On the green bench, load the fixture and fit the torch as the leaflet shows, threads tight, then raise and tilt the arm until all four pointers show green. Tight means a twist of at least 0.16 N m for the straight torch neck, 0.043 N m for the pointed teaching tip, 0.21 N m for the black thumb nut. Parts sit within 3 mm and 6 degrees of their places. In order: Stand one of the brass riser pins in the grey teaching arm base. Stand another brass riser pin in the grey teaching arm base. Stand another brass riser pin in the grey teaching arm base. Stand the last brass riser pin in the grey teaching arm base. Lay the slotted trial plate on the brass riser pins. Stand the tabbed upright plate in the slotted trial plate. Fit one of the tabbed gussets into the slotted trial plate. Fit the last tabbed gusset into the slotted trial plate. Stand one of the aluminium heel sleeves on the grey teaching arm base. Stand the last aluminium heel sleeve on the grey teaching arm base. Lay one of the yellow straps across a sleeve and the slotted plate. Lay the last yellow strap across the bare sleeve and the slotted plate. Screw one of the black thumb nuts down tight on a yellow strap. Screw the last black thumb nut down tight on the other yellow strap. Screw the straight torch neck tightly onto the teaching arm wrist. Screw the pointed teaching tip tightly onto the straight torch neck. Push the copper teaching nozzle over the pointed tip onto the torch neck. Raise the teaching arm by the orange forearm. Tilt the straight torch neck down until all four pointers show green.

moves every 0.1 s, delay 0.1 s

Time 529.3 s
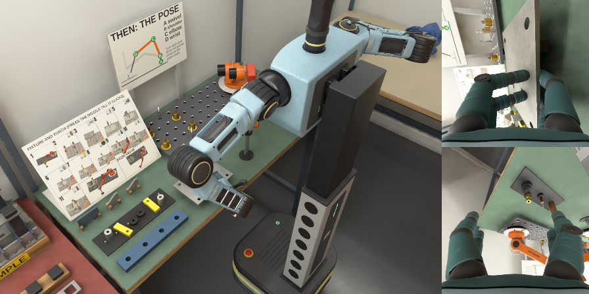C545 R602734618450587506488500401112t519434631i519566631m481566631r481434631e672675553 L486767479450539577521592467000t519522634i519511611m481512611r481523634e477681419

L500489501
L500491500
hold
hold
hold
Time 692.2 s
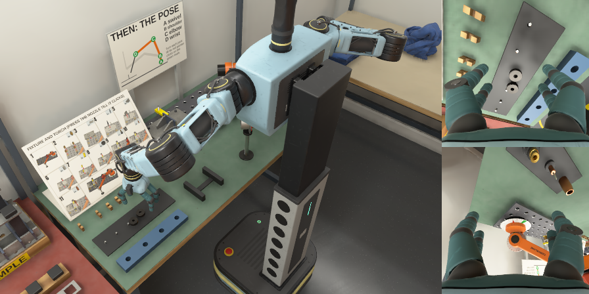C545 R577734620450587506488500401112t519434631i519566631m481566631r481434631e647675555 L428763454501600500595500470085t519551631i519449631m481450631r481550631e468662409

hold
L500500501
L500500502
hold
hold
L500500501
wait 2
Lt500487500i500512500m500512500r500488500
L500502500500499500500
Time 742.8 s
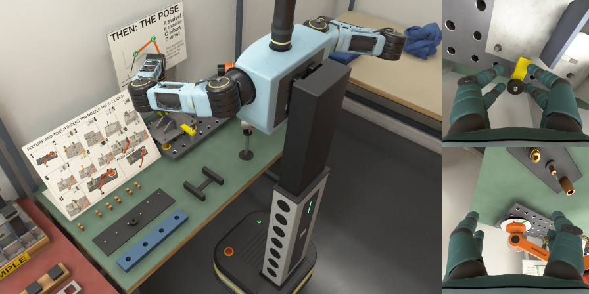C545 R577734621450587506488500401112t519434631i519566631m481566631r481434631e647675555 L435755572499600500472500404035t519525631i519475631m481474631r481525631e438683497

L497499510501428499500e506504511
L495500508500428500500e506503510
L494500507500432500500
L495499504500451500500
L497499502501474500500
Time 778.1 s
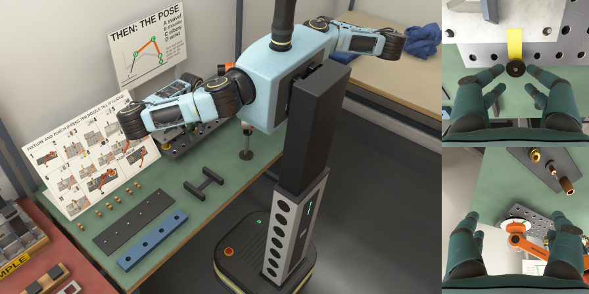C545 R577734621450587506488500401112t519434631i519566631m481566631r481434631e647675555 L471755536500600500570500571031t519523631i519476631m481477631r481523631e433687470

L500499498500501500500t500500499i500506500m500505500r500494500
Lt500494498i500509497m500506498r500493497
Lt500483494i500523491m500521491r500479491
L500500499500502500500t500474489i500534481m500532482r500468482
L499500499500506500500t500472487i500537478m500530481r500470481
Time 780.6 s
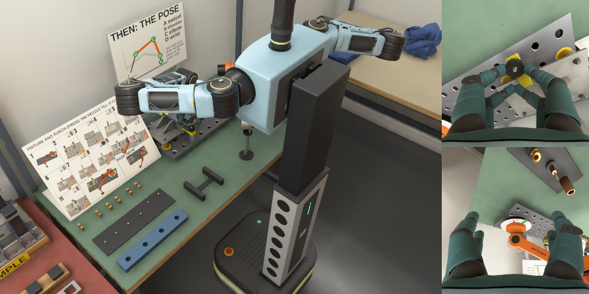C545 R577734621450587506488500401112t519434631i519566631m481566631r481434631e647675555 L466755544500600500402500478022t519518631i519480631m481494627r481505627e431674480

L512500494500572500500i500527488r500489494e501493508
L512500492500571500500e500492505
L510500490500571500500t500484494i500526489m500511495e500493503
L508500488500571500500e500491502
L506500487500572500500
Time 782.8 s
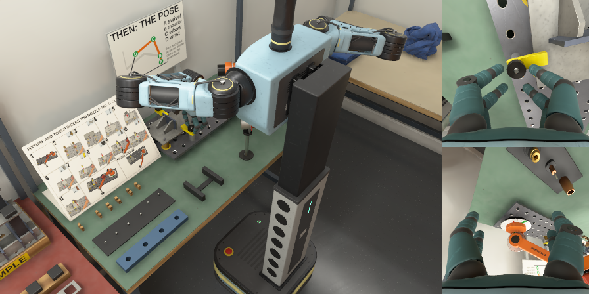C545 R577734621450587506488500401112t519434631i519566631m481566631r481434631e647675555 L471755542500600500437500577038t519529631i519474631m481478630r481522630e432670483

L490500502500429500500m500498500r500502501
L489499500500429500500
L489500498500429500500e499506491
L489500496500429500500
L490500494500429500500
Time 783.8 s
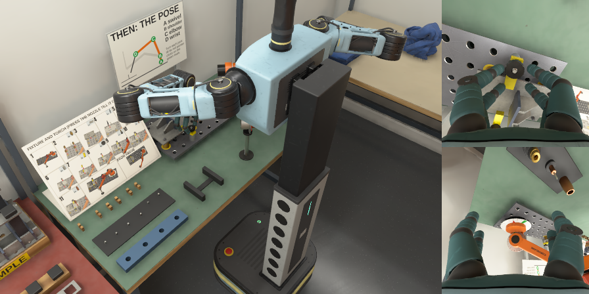C545 R577734621450587506488500401112t519434631i519566631m481566631r481434631e647675555 L463755540500600500465500406035t519526631i519475631m481475631r481525631e431676475

L502500488500429500500
L504500489500430500500
L506500489500429500500
L508500491500429500500e502509493
L510500493500429500500e502508497
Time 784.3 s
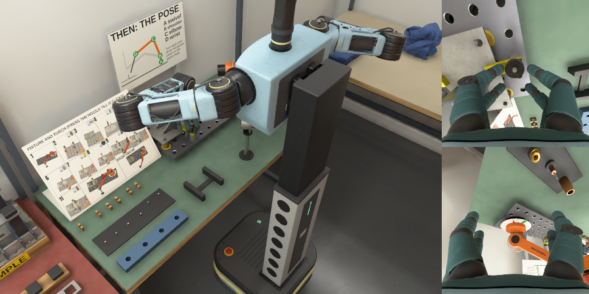C545 R577734621450587506488500401112t519434631i519566631m481566631r481434631e647675555 L464755536500600500563500423035t519526631i519475631m481475631r481525631e431680470

L510500495500429500500e502508498
L511500497500429500500e502510499
L511499499500429500500e503512501
L511500502500429499500e503512503
L510499503500433500500
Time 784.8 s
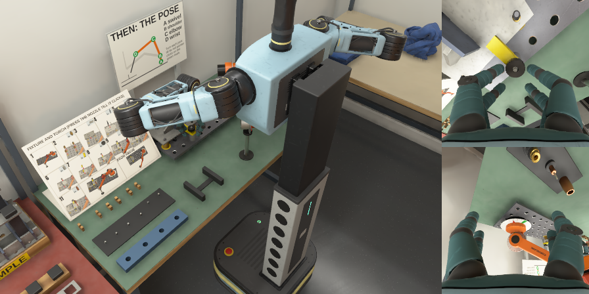C545 R577734621450587506488500401112t519434631i519566631m481566631r481434631e647675555 L468755534500600500599500517035t519526631i519475631m481475631r481525631e432684469

L507500503500452500500
hold
hold
hold
hold
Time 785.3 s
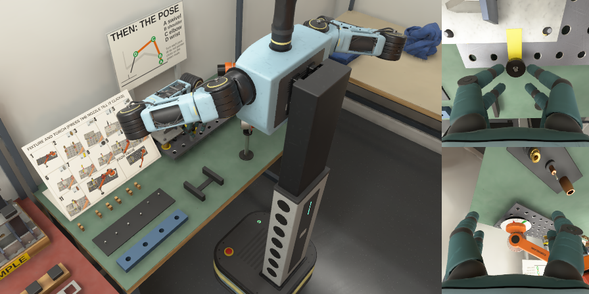C545 R577734621450587506488500401112t519434631i519566631m481566631r481434631e647675555 L471755536500600500570500571035t519526631i519475631m481475631r481525631e433688470

Lt500494500i500505500m500505500r500495500
Lt500489500m500510500
Li500505500r500495500
L500499499500501500500t500501500i500505500m500504500r500494500
Li500501500m500503501r500495500
L499500498500501500500t500493498i500508498m500506499r500493498
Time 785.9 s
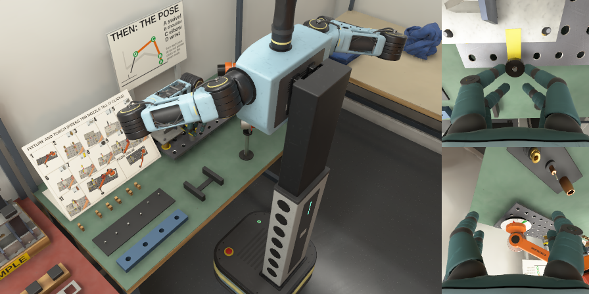C545 R577734621450587506488500401112t519434631i519566631m481566631r481434631e647675555 L471755536500600500570500571026t519520632i519478632m481483631r481520631e433688470

L499500498500502500500t500482494i500522491m500520491r500481491
L499500498500506500500t500473488i500534481m500531481r500469482
L496500496500525500500t500472487i500537479m500529481r500471482
L493500495501547500500t500475488i500534481m500520487r500480488
L490499494501563500500t500476489i500533482m500518489r500482489e497488495
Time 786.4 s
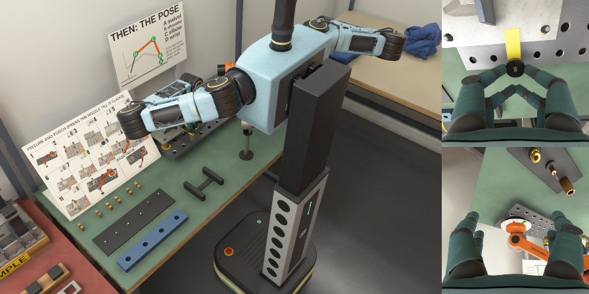C545 R577734621450587506488500401112t519434631i519566631m481566631r481434631e647675555 L471755535500600500577500564022t519519631i519481631m481496626r481506626e433687470

L489499496501570500500t500477490i500532483m500517490r500483490e496485497
L489499499500571500500i500531484e496486499
L489499501500571500500t500478490m500516490e497488501
L490499503500571500500t500478491r500484491e497488503
L491499505501572500500e498489505
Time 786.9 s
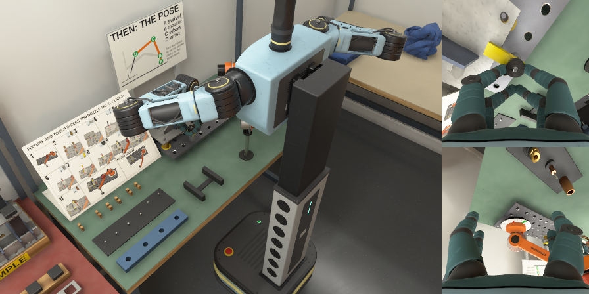C545 R577734621450587506488500401112t519434631i519566631m481566631r481434631e647675555 L466755534500600500596500472022t519519631i519480631m481496626r481506626e432682469

L493499507501572500500m500516491e498490507
L495499509501572500500i500531485e498490509
L498499510500572500500t500479491r500485491
L500499510500571500500
L503499510500571500500
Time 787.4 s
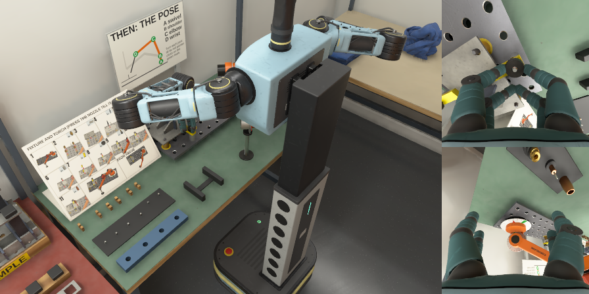C545 R577734621451587506488500401112t519434631i519566631m481566631r481434631e647675555 L463755538500600500523500403022t519518630i519480631m481496626r481506626e431678472

L505499509501572500500e500493514
L507499508501572500500e500491515
L509499507501572500500
L511499504500572500500t500480492i500530485m500515491r500485492
L512499502500572500500
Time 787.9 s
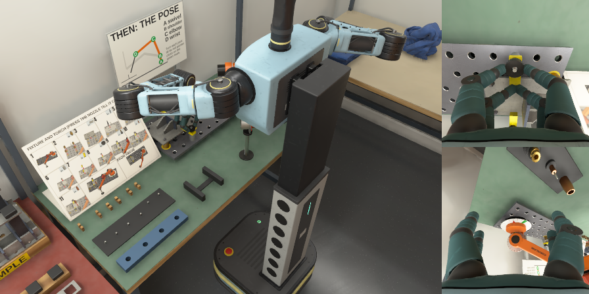C545 R577734621451587506488500401112t519434631i519566631m481566631r481434631e647675555 L464755542500600500427501432022t519518630i519480631m481496626r481506626e431675478

L513500500500572501500e501494512
L513500497500571501500e501492511
L513499494500571500500e501491509
L512499492500571500500e500491505
L510500490500572500500e500490504
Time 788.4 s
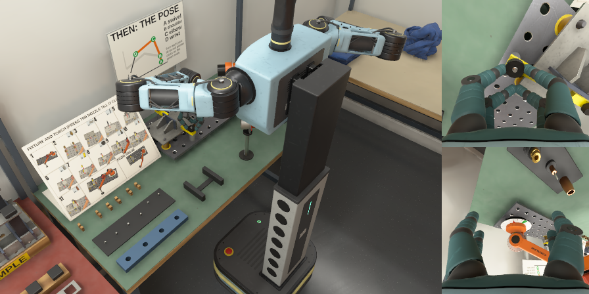C545 R577734621450587506488500401112t519434631i519566631m481566631r481434631e647675555 L469755544500600500405500530022t519519631i519480631m481496626r481506627e432672483

L508500488500572500500
L506500487500571500500
L504499487500567500500
L502500489500548500500
hold
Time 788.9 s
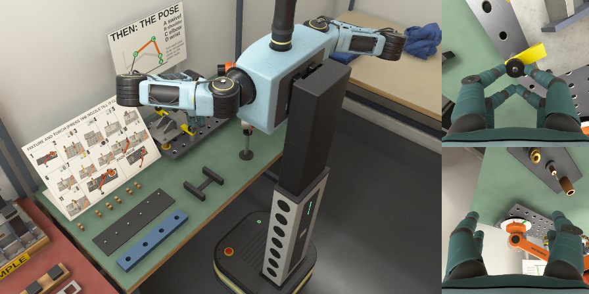C545 R577734621450587506488500401112t519434631i519566631m481566631r481434631e647675555 L472755540500600501478500598022t519519631i519480631m481496626r481506627e431668483

Li500529486m500514492r500486492
hold
hold
Lt500484494i500523490m500511494r500489494
L500499497500497500500t500495498i500508497m500504498r500496498
L500499498500495500500t500501500i500499500m500499500r500501500
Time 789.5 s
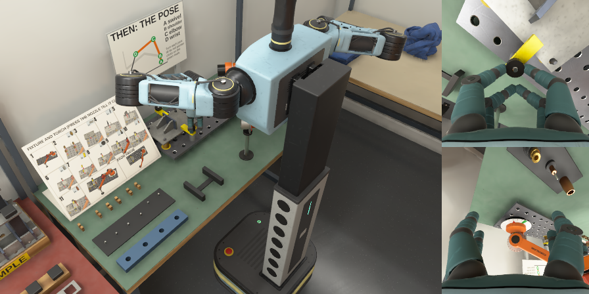C545 R577734621450587506488500401112t519434631i519566631m481566631r481434631e647675555 L472755539500600501501499600022t519519631i519480631m481495626r481506627e431668483

L499500499500489500500t500503500i500497500m500497500r500503500
L498500502499471500500t500504500i500495500m500495500r500505500
L497500506499450500500t500506500i500493500m500486503r500512503e501505504
L496500508500435500500t500506500i500497500m500485503r500513503e501506503
L495500508500429500500t500503500m500486503r500512503
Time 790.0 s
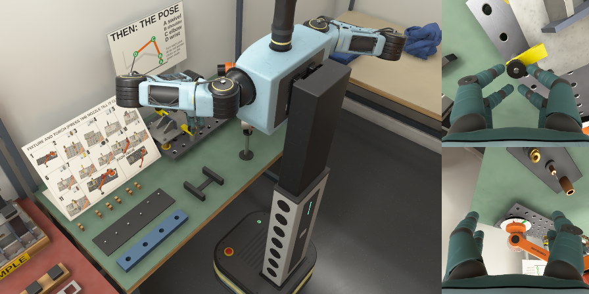C545 R577734621450587506488500401112t519434631i519566631m481566631r481434631e647675555 L472755541500600500462500593035t519526631i519475631m481487628r481514628e431669483

L493500506500428500500t500499500m500491502r500508502
L491499504500428500500r500505501
L489499502500428500500m500497501r500503501e500507495
L489500500500428500500
L489500498500428500500
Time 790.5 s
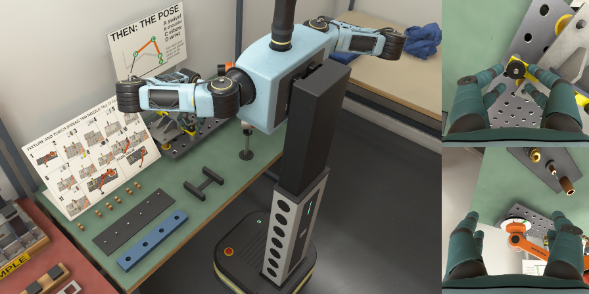C545 R577734621450587506488500401112t519434631i519566631m481566631r481434631e647674555 L468755543500600500401500512035t519526631i519474631m481476631r481524631e431673482

L490500496500428500500
L490499493500428500500e499506487
L492499491500428500500e499504487
L494500490500428500500
L496500489500428500500
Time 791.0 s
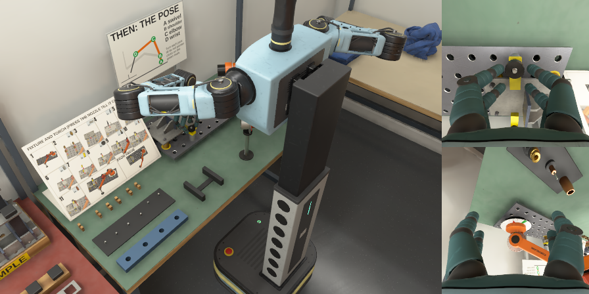C545 R577734621450587506488500401112t519434631i519566631m481566631r481434631e647675555 L464755541500600500441500419035t519526631i519474631m481475631r481525631e431675477

L498500488500428500500
L500500487500428500500e500506485
L502500488500428500500
L504500489500428500500
L507500490500428500500
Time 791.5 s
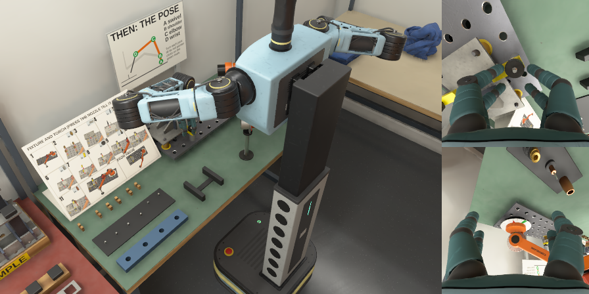C545 R577734621450587506488500401112t519434631i519566631m481566631r481434631e647675555 L463755537500600500542500409035t519526631i519474631m481475631r481525631e431678471

L509500491500428500500e502509493
L510500493500428499500e502508496
L511499495500428500500
L511499498500428500500
L511499500500432500500
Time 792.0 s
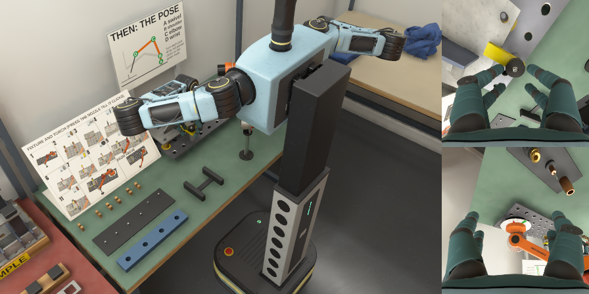C545 R577734621450587506488500401112t519434631i519566631m481566631r481434631e647675555 L467755534500600500600500492035t519526631i519474631m481475631r481525631e432682468

L508500501500451500500
L504500500500474500500
hold
hold
hold
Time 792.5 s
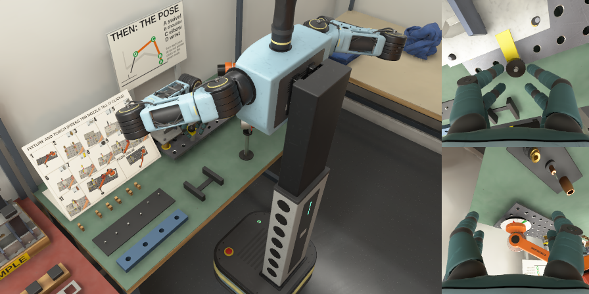C545 R577734621450587506488500401112t519434631i519566631m481566631r481434631e647675555 L470755535500600500589500545035t519526631i519474631m481475631r481525631e433686469

Lt500494500i500506500m500505500r500494500
Lt500497499i500504499m500504499r500496499
L501500499500501500500t500489497i500517495m500517495r500483495
Lt500498500i500505500m500504500r500495500
Lt500501501i500498501m500503501
L500500498500502500500t500501501i500500501
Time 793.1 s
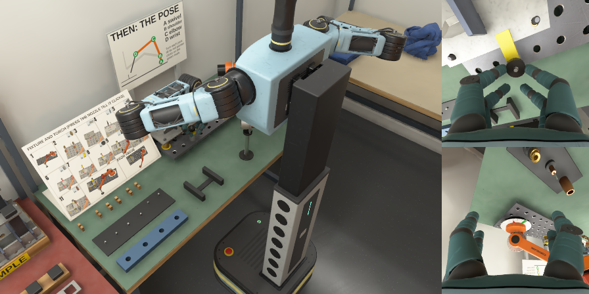C545 R577734621450587506488500401112t519434631i519566631m481566631r481434631e647675555 L470755535500600500590500544025t519521630i519480630m481485629r481514629e433686469

Lt500490496i500516494m500513495r500488495
L499500498500506500500t500480492i500530486m500527486r500473486
L496500498501525500500t500475488i500537479m500533479r500467479e498492499
L493499498501547500500m500523485r500477485e497488498
L490499499501563500500t499475489i500537479m500523485r500477485e496485499
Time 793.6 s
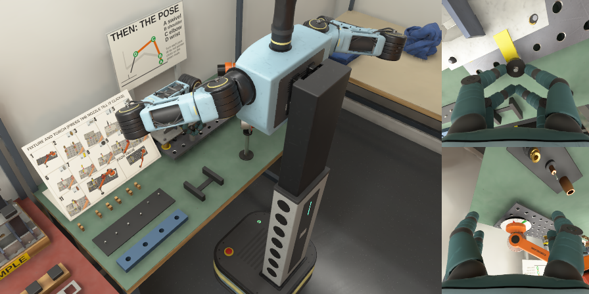C545 R577734621450587506488500401112t519434631i519566631m481566631r481434631e647675555 L469755534500600500594500535022t519519630i519481630m481495626r481505626e433686469

L489499500500570500500
L490499503500572500500
L491499505500572500500
L493499506501572500500
L495499508501572500500e498490509
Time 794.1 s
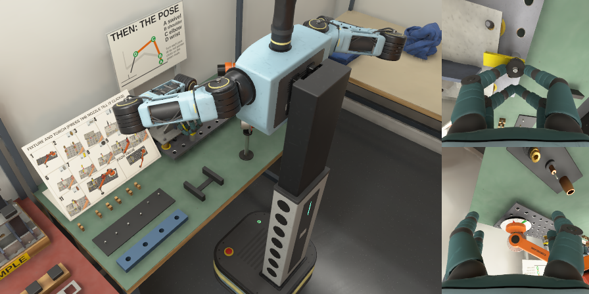C545 R577734621451587506488500401112t519434631i519566631m481566631r481434631e647675555 L465755535500600500581500441022t518519630i519481630m481495626r481505626e432681469

L497499509500572500500e498489512
L499499510500572500500e499490515
L502499510500572500500i500538477e499491514
L504499509500572500500e500493515
L507499508500572500500e500493515
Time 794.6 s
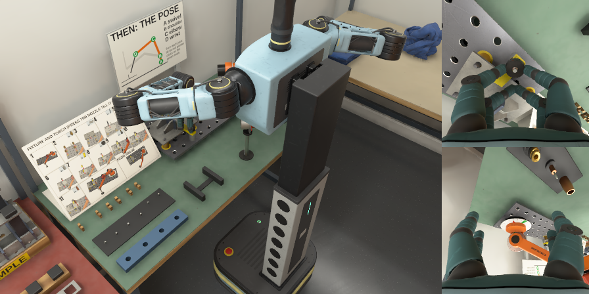C545 R577734621451587506488500401112t519434631i519566631m481566631r481434631e647675555 L463755540500600500489500401022t518518630i519480631m481495626r481505626e431677474

L508499507500569500500e501494516
L508499504500557500500e501494513
L507499502500543500500
L506499500500532500500
L505499499500528500500
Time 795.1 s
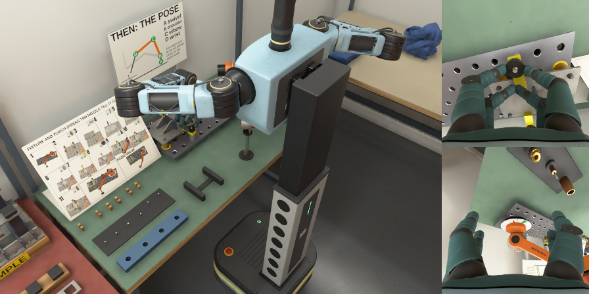C545 R577734621451587506488500401112t519434631i519566631m481566631r481434631e647675555 L465755543500600500414500448022t518518630i519481631m481495626r481505626e431674479

L505499498500527500500
L505499498500527500500
L506499498500526500500t501477490i499538477
L506499497500526500500i499538477
L505499497500526500500i499538477
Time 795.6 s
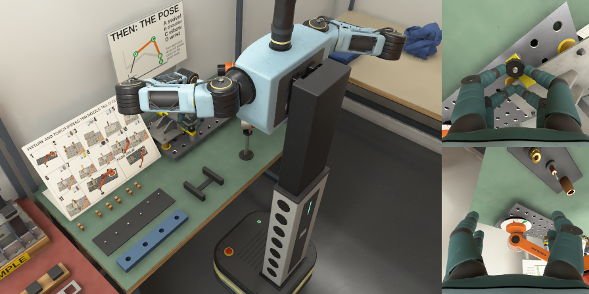C545 R577734621450587506488500401112t519434631i519566631m481566631r481434631e647674555 L467755544500600500401500486022t518518630i519481631m481495626r481505626e431674481

L505499497500526500500i499538477
L505499496500526500500i498538477e500494504
L505499496500526500500i498538477
L505499495500526500500i498538477
L505499495500526500500i498538477
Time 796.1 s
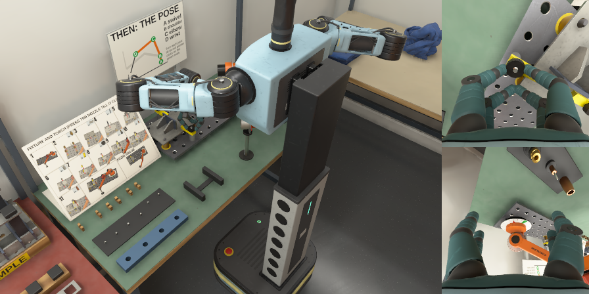C545 R577734621450587506488500401112t519434631i519566631m481566631r481434631e647675555 L469755544500600501403500525022t519519630i519481631m481495626r481505626e431672483

L504499495500526500500i498538477
L504499495500527500500i498538477
L504499494500527500500i498538477
L504499494500526500500i498538477
L503500494500526501500i498537477
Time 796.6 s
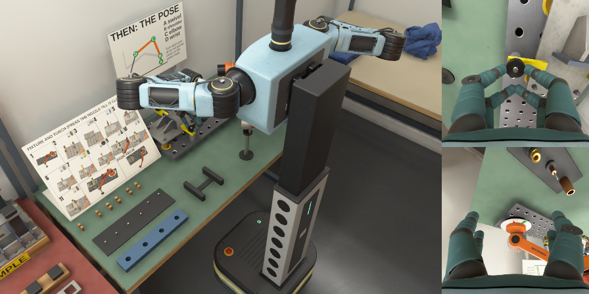C545 R577734621450587506488500401112t519434631i519566631m481566631r481434631e647675555 L470755543501600501420500560022t519519630i519481631m481495626r481505626e432671483

L503500494500526501500i498537477
L502499493500527501500i498537477
L502499493499527500500i498537478
L502499493499527500500i498537478e500493502
L501499493500525500500i498537478
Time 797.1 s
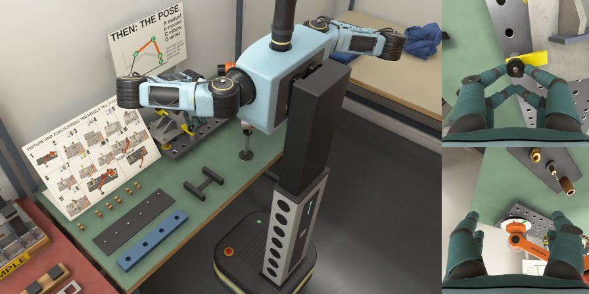C545 R577734621450587506488500401112t519434631i519566631m481566631r481434631e647675555 L472755542500600501449499586022t519519630i519481630m481495626r481505626e432670483

L501499494500520500500i498537478
L500500495500515500500i498537478
L500500496500512500500i499537478m500522486r500478486
L500500496500510500500i499537478
L500500499500499500500i499537478
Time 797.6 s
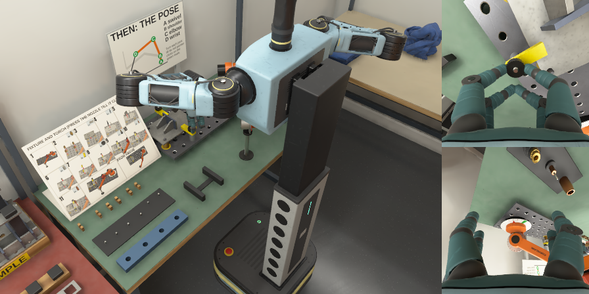C545 R577734621450587506488500401112t519434631i519566631m481566631r481434631e647675555 L472755540501600500474500597022t520519630i519481631m481495626r481505626e431668483

hold
hold
hold
hold
L500499497500504500500
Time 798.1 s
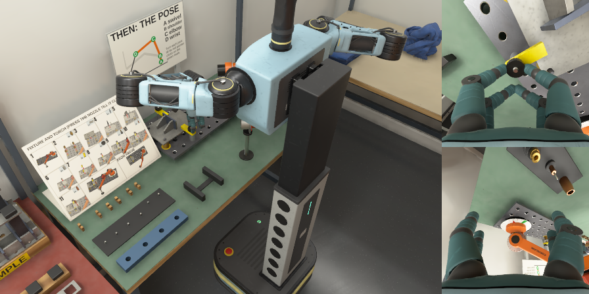C545 R577734621450587506488500401112t519434631i519566631m481566631r481434631e647675555 L472755540501600500473500596022t520519630i519481631m481495626r481505626e431669484

L500499496500508501500i499536479
L500499495500512501500
L500500495500512501500
L500499496500509500500
hold
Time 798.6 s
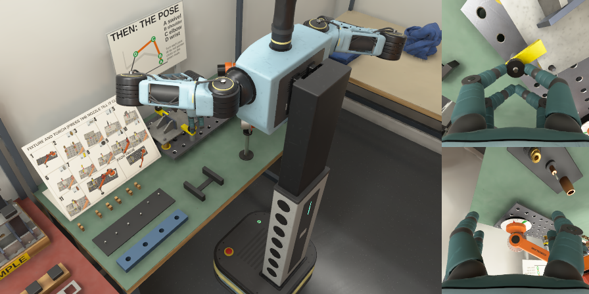C545 R577734621450587506488500401112t519434631i519566631m481566631r481434631e647675555 L472755540500600500484500599022t520520630i519481631m481495626r481505626e431668483

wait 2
Lt499482493i500528486m500516490r500483490
Lt500494498i500510496m500506497r500494497
Lt500501500i500499500m500499500r500501500
L499497497t500503500i500497500m500497500r500503500
L499483498t500504500i500495500m500495500r500505500
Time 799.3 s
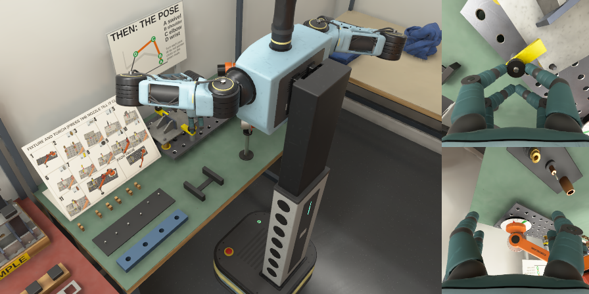C545 R577734621450587506488500401112t519434631i519566631m481566631r481434631e647675555 L472755539500600500486500599026t521522631i519480631m481493627r481507627e431668483

L499467497500498499500t499507500i500492500m500486502r500515502
L495457492502488495500t498507500i500494500m500484503r500516503
L489456486503476489500t498502500m500486503r500514503
L483461480503465484500i500499500m500490502r500509502e499490437
L480468477501460481500m500494502r500505502e503495433
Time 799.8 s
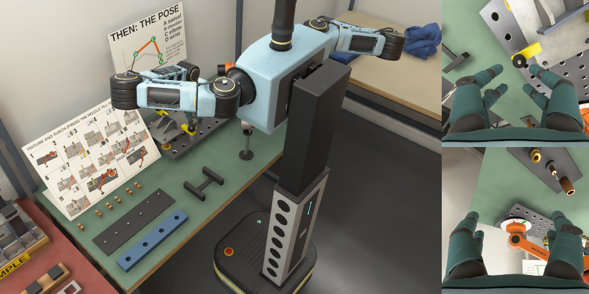C545 R577734621450587506488500401112t519434631i519566631m481566631r481434631e647675555 L470741537507600503470499596040t519529631i519473631m481478629r481522630e430663474

L479472476499457479500r500503501e509500438
L479474477497457478500r500502501e512503440
L480475477495458477500
L480475477493459476500
L480476476491460475500
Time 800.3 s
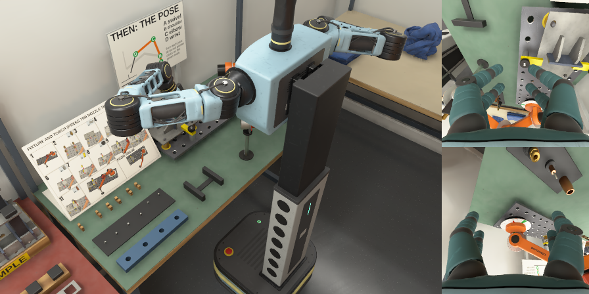C545 R577734621450587506488500401112t519434631i519566631m481566631r481434631e647674555 L462729527532594513423518561038t518527631i519473631m481473631r481527631e434663448

L479476477489460474500
L479476477486462473500
L479476477484463472500
L480476477483466472500
L481478478482469473500
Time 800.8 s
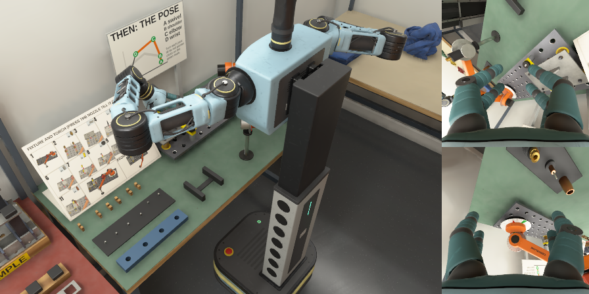C545 R577734620450587506488500401112t519434631i519566631m481566631r481434631e647674555 L453719518556580523417556506038t518527631i519473631m481473631r481527631e441665433

L484481482484475477500
L488485486487481482500
L493491492492489489500
hold
L500499499498498498500
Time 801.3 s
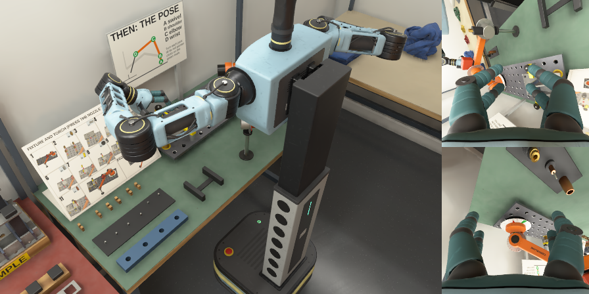C545 R577734620450587506488500401112t519434631i519566631m481566631r481434631e647674555 L448712512568567528439574471038t518527631i519473631m481473631r481527631e444666428

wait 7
L501500500
hold
hold
B496500500
B486499500
